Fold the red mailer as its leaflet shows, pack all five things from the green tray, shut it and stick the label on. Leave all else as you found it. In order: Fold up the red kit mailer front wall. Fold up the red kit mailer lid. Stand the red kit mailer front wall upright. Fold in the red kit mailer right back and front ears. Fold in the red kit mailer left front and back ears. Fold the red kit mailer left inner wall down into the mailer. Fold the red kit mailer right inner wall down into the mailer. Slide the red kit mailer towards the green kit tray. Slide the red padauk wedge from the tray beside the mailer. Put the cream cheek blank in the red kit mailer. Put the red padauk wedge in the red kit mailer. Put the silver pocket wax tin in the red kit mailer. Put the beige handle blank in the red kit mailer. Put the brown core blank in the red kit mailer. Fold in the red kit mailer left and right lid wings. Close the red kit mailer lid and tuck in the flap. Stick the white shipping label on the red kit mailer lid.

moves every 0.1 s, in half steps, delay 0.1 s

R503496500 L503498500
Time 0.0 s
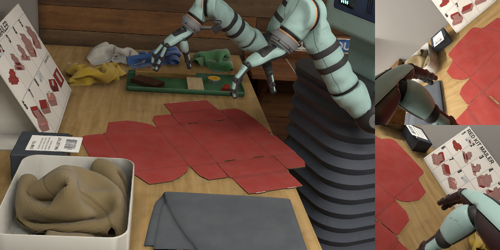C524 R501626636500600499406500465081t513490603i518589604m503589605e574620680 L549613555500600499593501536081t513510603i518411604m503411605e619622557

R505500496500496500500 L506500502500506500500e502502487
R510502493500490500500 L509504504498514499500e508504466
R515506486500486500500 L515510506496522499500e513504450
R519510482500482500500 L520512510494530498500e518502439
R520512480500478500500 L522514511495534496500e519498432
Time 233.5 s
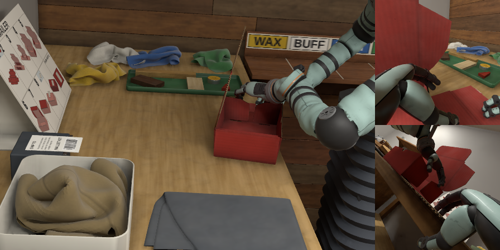C524 R574666661446567449451426455053t513507605i517572605m503572605e658610718 L560645630507568573597514479058t513496605i518425605m504425605e588616519

Rm500492500 Lt498500500
hold
L501500498
Rm500492499 L501502498
L501504498
Ri499496500 L501506498m500500499
L501506498
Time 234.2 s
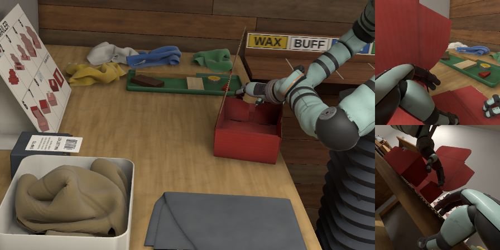C524 R574666661446567449451426455052t513507605i518571605m503572605e658610718 L560645630507568573597514479058t514496605i518425605m504425606e588616519

L502508501
L502508501t496501499m498500500
L500508500t495501499
Lt494502499
hold
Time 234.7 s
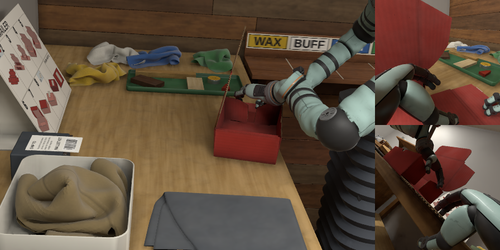C524 R574666661446567449451426455052t513507605i517571605m503572605e658610718 L560647630507568573597514479058t513496604i518425605m504425605e589617519

hold
Rm500491499
Ri501496500 Lt499501500
L501500498501500498500m499501501
L501500498507500498500t500501500
L503500500512500497500
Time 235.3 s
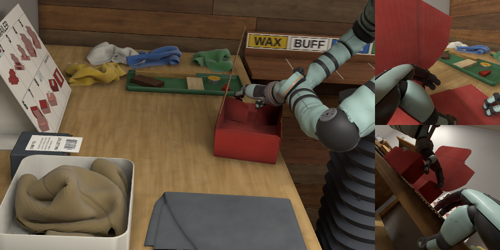C524 R574666661446567449451426455052t513507605i518571605m503572605e658610718 L560647630507568573597514479059t511497604i518425605m504425605e589617519

L503498500515500496500t501500500e512512494
Ri500496500 L500498500517500498500
L501498498518500496500m499502500
L504498498518500496500t500499501
L501500498518500496500m499501499
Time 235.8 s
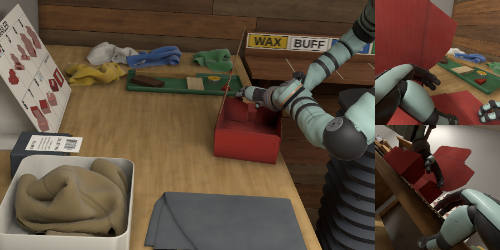C524 R573666661446567449451426455052t513507605i518571605m503572605e658610718 L560646631508556583597514481059t512497604i518425605m503426606e593621518

Ri499496500 L501502498518500496500
L502502497517500498500
L502504497517500498500i500501500
L500506497514498498500t499496500i500504500m500502500
L500506497508498499500t499491500i500507500m500504500
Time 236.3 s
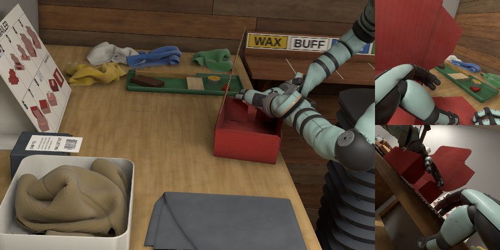C524 R574666661446567449451426454052t513507605i517571605m503572605e658610718 L560646631510542590597515482057t514495605i518426605m504426605e600627517

Lt499490499i500507500
Rm501491498 Lt499494499i500503500m499502500
L500502500501500498500t498500499i500499500m499500500
Ri501497500 Lt498504500i500496500
R503502500m501490499 L501502498t498506500i500496500m498499500
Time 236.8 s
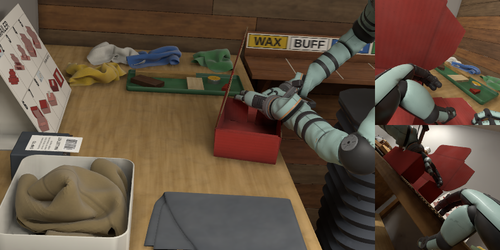C524 R573666661446567449451426454052t513507605i517571605m503572605e658610718 L560646631509540591597515483044t515486604i518432605m505428605e602629517

R503494500 Lt498506500i500496500
R504484498 Lm498498500
R503474500 Lt498504500
R502468501i500501500m500499500 Li500499500
R503466500i500503500m499507501
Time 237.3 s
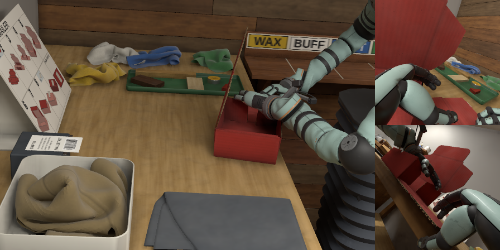C524 R574663661447568450450427454046t513507605i518569605m504563604e659608719 L560646631509540591597515483053t514492605i518427605m505427605e602628517

R502464497500498500500m499508501 Lt499502500
R501466496m499506501
R501468496501498498500m500503500
R500466493502494497500
R500466490505492496500
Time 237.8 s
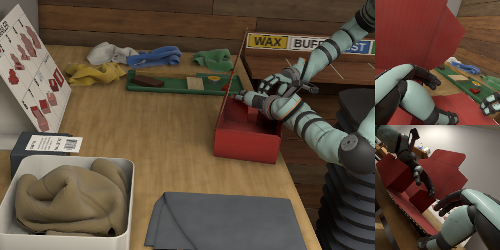C524 R574654660449569449450428453052t513507605i518571605m503571605e660602722 L560646631509540591597515483055t514494605i518427605m505426605e602629517

R496466489506490495500 Li500499500
R494468488508490493500
R495470486508490493500
R495472486506490495500
R497476488504492495500t499501500
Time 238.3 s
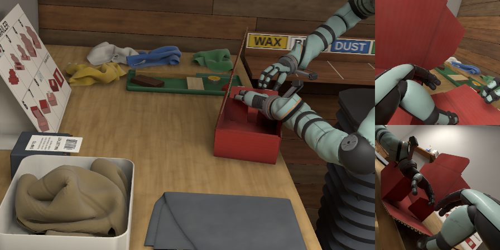C524 R573646657457575450451434444053t513506605i518572605m504571605e653592726 L560646631509540591597515483056t514494605i518426606m505426605e602629517

R499484492502494497500
hold
Rt499502500
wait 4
R500496497t500502500
R499496494
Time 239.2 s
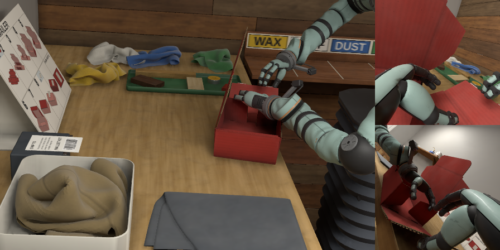C524 R572644656460577449451436441053t513506604i518572605m504571605e650588728 L560646631509540591597515483056t514494605i518426605m505426605e602629517

hold
Rt500502500
hold
hold
R498490493504498498500t500502500
R497482488505494496500
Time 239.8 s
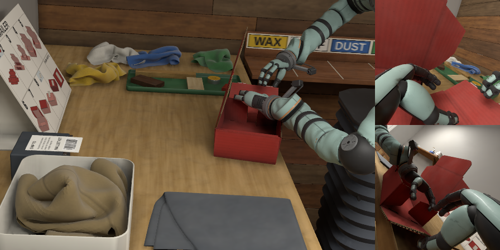C524 R572643656461577449451436441052t513507604i518572605m504571605e649588728 L560646631509540591597515483056t514494605i518426606m505426605e602629517

R494474481506490495500
R494468475510486493500t499502500
R493466472513484492500
R494464471510486493500
R494466468510486493500
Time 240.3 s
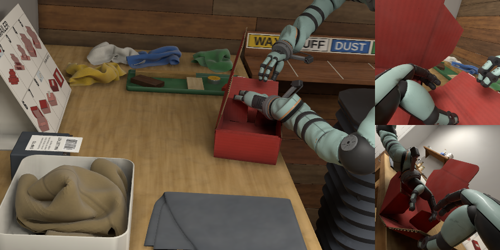C524 R571637651470582452455443431052t512507604i518572605m504571605e639578729 L560646631509540591597515483056t514494605i518426605m505425605e602629517

R494470468512486494500t500502500
R492472467512486494500
R492474467512486494500
R494476465511484496500
R493478462511486496500
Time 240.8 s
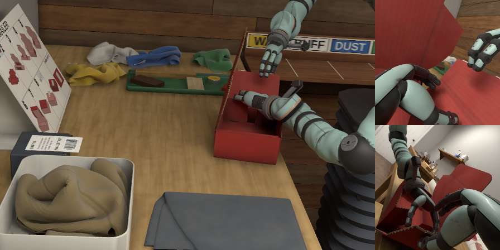C524 R568630642482589459462455419052t512507604i518572605m504571605e624565727 L560646631509540591597515483056t514494605i518426605m505425605e603629517

R494482461511486496500
R494484461511486496500
R495486466511488496500
R498488476508492499500
R500492487
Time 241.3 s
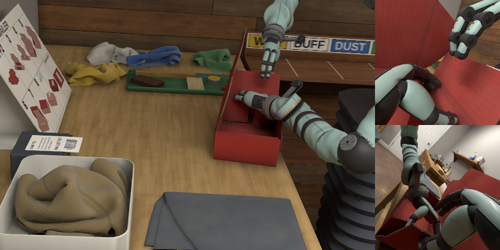C524 R567626633490593466470464411053t512506604i518572605m504571605e609554719 L560646631509541591597515483056t513494605i518426605m504425605e602628517

R502494494501498498500
hold
Rt501506500
hold
R502500501496504502500
R503504510493508502500t501507500
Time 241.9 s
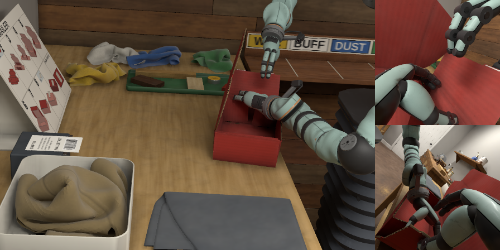C524 R567626632491594467471465411054t512505604i518572605m504571605e607552718 L560646631510541591597515483056t513494605i518426605m504425605e602628517

R504510521491510506500
R505514526488514506500 Lt500501500
R506516529486516505500
R507516528486516505500t500501501
R507518528487516508500 Lt500499500i500501500
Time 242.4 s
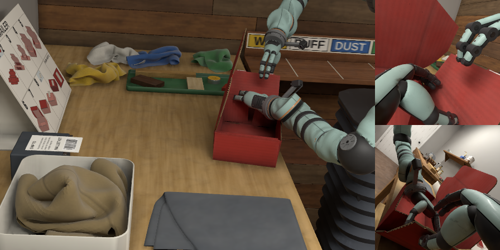C524 R567629637484590460464457417049t513510604i518572605m504571605e618564725 L560646631510541591597515483057t513495605i518426605m504425605e602628517

R508520526490514507500t500500501
R509522524490512507500t500499500 L501490498499502502500t500498500
R508522523490512507500 L501478496494506505500t499499500
R506518519492512504500t500498499 L500468490488512509500t499500500
R504512511495508504500 L499466482483516512500t500503500i500499500
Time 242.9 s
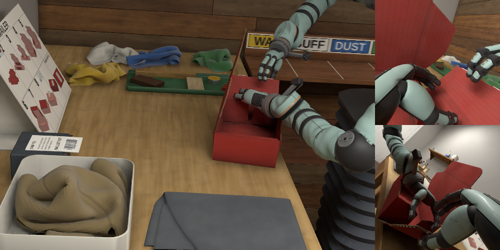C524 R569635645472584453457445428050t513509605i518572605m504571605e634578728 L560645630511543589597516480055t513493605i518427605m503425605e599626516

R504504505 L496470475480518513500
Rt500499500 L497476470479518514500
R502498497 L497480468479518514500e448412476
L497484468479518514500
L497486468478518513500
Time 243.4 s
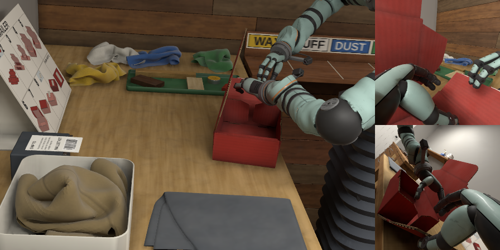C524 R569637647470582452455443431052t512507604i518572605m504571605e638582728 L559639623517560578590523462058t513496605i518426606m503426605e584606509

L497486468479518512500
L498486473483516510500
L499490482488510506500
L500494490495506504500
hold
